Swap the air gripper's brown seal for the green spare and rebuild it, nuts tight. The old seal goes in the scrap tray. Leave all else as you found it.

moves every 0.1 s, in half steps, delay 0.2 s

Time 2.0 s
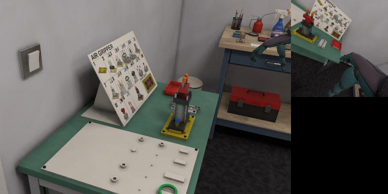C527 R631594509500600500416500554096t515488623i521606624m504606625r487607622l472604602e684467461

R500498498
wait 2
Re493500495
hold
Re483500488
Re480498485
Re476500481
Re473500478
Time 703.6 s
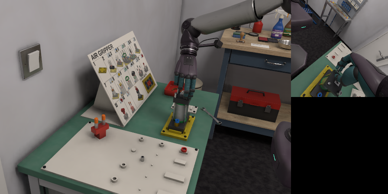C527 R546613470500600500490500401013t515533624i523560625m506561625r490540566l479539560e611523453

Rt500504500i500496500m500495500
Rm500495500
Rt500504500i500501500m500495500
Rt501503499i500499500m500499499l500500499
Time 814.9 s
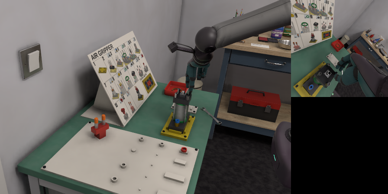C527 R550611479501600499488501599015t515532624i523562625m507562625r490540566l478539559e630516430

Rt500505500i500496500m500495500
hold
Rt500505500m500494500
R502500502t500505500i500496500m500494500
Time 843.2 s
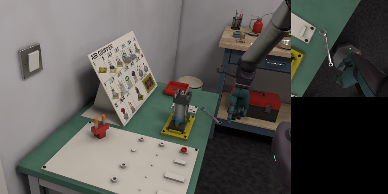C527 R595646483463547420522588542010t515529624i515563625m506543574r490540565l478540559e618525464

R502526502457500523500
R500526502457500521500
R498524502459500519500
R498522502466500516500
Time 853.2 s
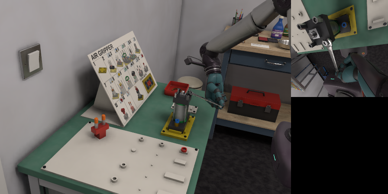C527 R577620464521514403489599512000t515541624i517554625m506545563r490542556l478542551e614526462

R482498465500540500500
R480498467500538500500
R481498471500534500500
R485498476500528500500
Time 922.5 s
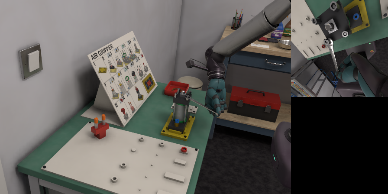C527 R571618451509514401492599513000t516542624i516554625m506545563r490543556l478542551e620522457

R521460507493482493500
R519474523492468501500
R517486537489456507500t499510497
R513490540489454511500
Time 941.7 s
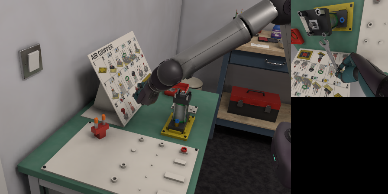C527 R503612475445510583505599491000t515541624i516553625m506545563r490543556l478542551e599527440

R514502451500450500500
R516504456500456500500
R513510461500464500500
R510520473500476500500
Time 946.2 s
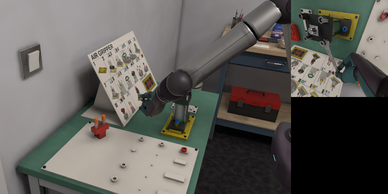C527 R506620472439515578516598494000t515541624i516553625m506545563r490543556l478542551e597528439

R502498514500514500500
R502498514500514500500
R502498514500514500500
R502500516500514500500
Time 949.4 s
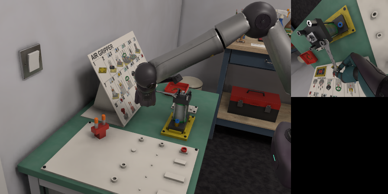C527 R512620490497514599509599486000t515541624i516553625m506545563r490543556l478542551e582540443

R511498511500514500500
R511498511500514500500
R511498511500514500500
R511498511500516500500
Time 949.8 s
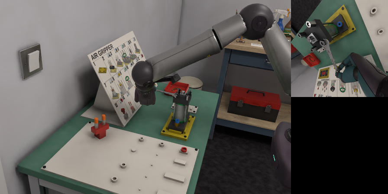C527 R514620492506514599508599485000t515541624i516553625m506545563r490543556l478542551e581541444

R511500511500516500500
R513500512500514500500
R511498509500514500500
R511498509500512500500
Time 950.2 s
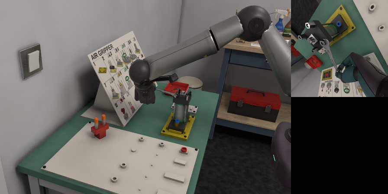C527 R515620494514514598507599485000t515541624i516553625m506545563r490543556l478542551e579543444

R509498507
hold
hold
hold
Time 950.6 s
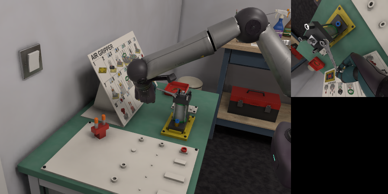C527 R517620495520514597506599484000t515541624i516553625m506545563r490543556l478542551e579544445

hold
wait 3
R499500496500494502500
R493500491500488502500
R487496490501484504500
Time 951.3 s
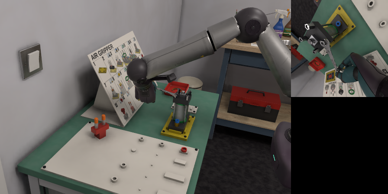C527 R517620495520514597506599484000t515541624i516553625m506545563r490543556l478542551e579543445

R483490494501486504500
R482476500503490506500
R481466504505494511500
R484460502507494511500
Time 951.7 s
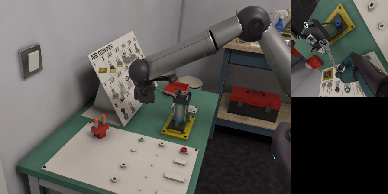C527 R514619494512514598505599486000t515541624i516553625m506545563r490543556l478542551e580542444

R486460496507490511500
R484470484505478507500
R483482472501466504500
R483490461500458502500
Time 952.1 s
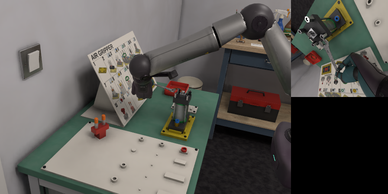C527 R511613493506511599500599489000t515541624i516553625m506545563r490543556l478542551e582539443

R482494455500454500500
R484496454500450500500
R486498452500450500500
R491498448500450500500
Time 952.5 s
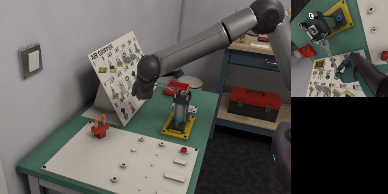C527 R506612487482510598502599490000t515541624i516553625m506545563r490543556l478542551e588535441

R493498447500450500500
R497500445500448500500
R501500448500448500500
R503500448500448500500
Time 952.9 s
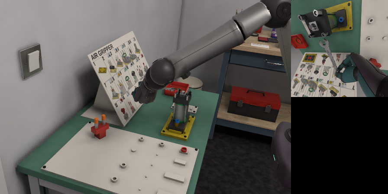C527 R503612478456510589505599491000t515541624i516553625m506545563r490543556l478542551e594529439

R507500448498450500500
R511500449498450500500
R514502451500452500500
R514504455500456500500
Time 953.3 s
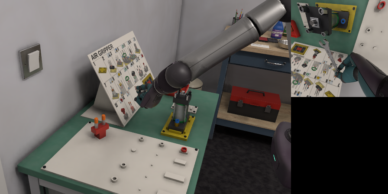C527 R503612469433510573507599493000t515541624i516553625m506545563r490543556l478542551e602525439

R513510461500464500500
R509522475500476500500
R508532487
R505528495
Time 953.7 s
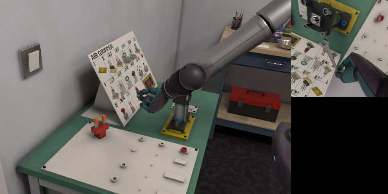C527 R504614462419510558508600495000t515541624i516553625m506545563r490543556l478542551e607523438

hold
hold
hold
hold
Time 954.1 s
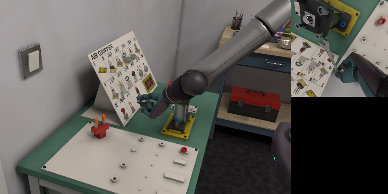C527 R504617461417510556508600495000t515541624i516553625m506545563r490543556l478542551e605523438

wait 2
R501500506500506500500
R501500510500510502500
R502500512500512502500
R506500513
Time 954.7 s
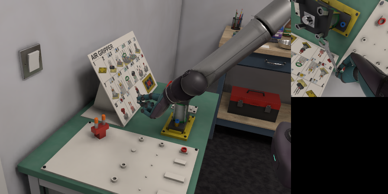C527 R504618462419510557508600494000t515541624i516553625m506545563r490543556l478542551e605524438

R513500512500506502500
R517500512
R519498512
R519498510
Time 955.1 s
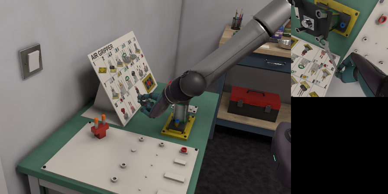C527 R505618464421509561507600494000t515541624i516553625m506545563r490543556l478542551e604524438

hold
hold
hold
hold
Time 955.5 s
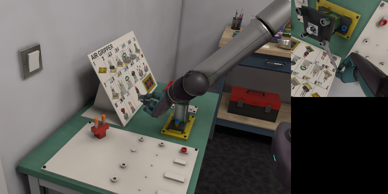C527 R507618465421509561507600494000t515541624i516553625m506545563r490543556l478542551e606523438

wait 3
R504500502498498498500
R501504506499496492500
R501506508499496490500
R501508510502500488500
R501508510504504488500
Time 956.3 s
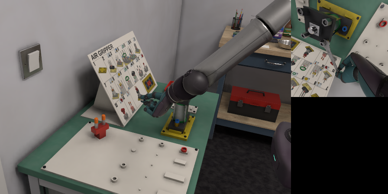C527 R507619465421512560510599494000t515541624i516553625m506545563r490543556l478542551e606523439

R500508512503508490500
R500506512503510494500
R500504512501514496500
R500500514500514498500
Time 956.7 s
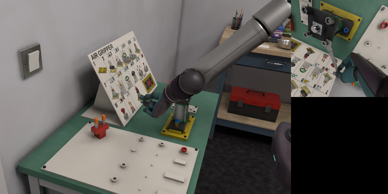C527 R507620467423515562515599495000t515541624i516553625m506545563r490543556l478542551e604524440

R498498514500514500500
R500498514500514500500
R500500514500514500500
R500498516500516500500
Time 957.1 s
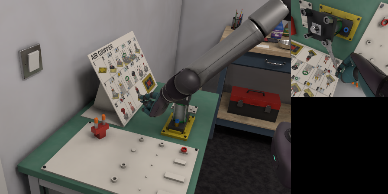C527 R507620469428515568515599494000t515541624i516553625m506545563r490543556l478542551e601525440

R500498516500516500500
R500498516500516500500
R500498514500514500500
R502500514500514500500
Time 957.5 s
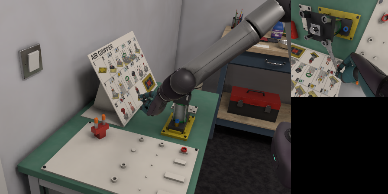C527 R506620472434515574515599493000t515541624i516553625m506545563r490543556l478542551e599527440

R502498514500514500500
R502498514500514500500
R502498514500514500500
R502498516500514500500
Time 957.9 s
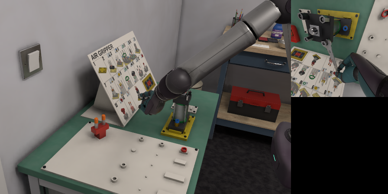C527 R506620474440515579514599492000t515541624i516553625m506545563r490543556l478542551e597528440

R502498516500514500500
R504498517500516500500
R504498515500516500500
R504500515500514500500
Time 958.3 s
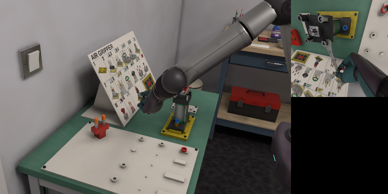C527 R507620477447515583514599491000t515541624i516553625m506545563r490543556l478542551e595529440

R504500515500514500500
R504498515500514500500
R504498515500516500500
R504498515500516500500
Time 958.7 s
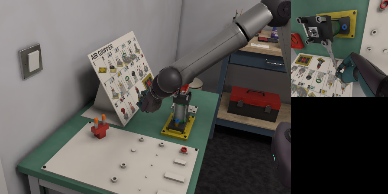C527 R507620479454515587513599490000t515541624i516553625m506545563r490543556l478542551e593530441

R506498515500514500500
R506498515500514500500
R506498515500514500500
R506498515500514500500
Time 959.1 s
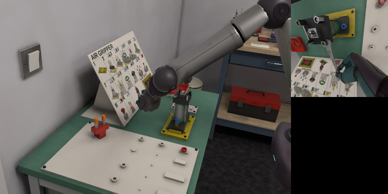C527 R508620481461515591512599489000t515541624i516553625m506545563r490543556l478542551e591532441

R506498515500516500500
R508498515500516500500
R508498515500514500500
R508498515500514500500
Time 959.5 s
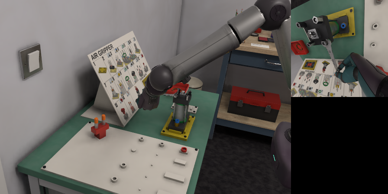C527 R508620483469515594511599488000t515541624i516553625m506545563r490543556l478542551e589533441

R508498515500514500500
R508498515500514500500t502511497i502487494
R508498513500514500500
R508498513500516500500
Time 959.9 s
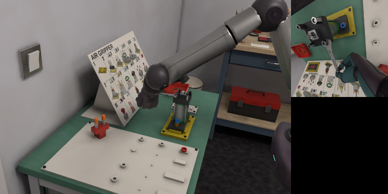C527 R509620486476515596510599487000t515540624i516553625m506545563r490543556l478542551e588534442

R508498513500516500500
R508498513500516500500e488510496
R510498513500514500500
R508498513500514500500
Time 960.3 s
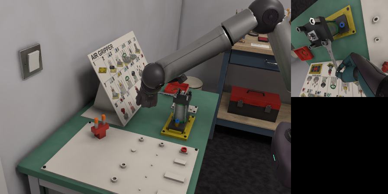C527 R511620488484515598509599486000t515541625i516553625m506545563r490543556l478542551e586536442

R510498513500514500500
R510500513500514500500
R510498513500514500500
R510498513500516500500
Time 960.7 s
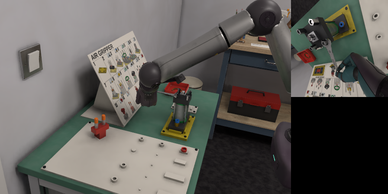C527 R512620490492515599508599486000t515541625i516553625m506545563r490543556l478542551e585537442

R510498513500516500500
R510498513498516500500
R512498514498514500500
R512498514500514500500
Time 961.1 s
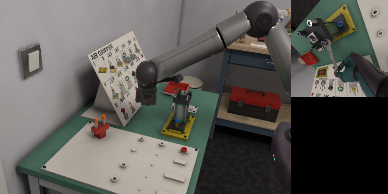C527 R513620492500515599507599485000t515541625i516553625m506545563r490543556l478542551e583539442

R513498512500514500500
R513500512500514500500
R513498512500514500500
R511498511500514500500
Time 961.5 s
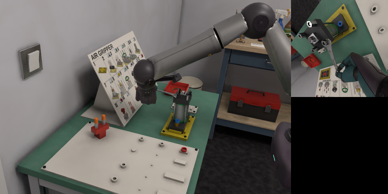C527 R515620493508515599506599484000t515541625i516553625m506545563r490543556l478542551e582540443

R511498509500512500500
R509498507500510500500
hold
hold
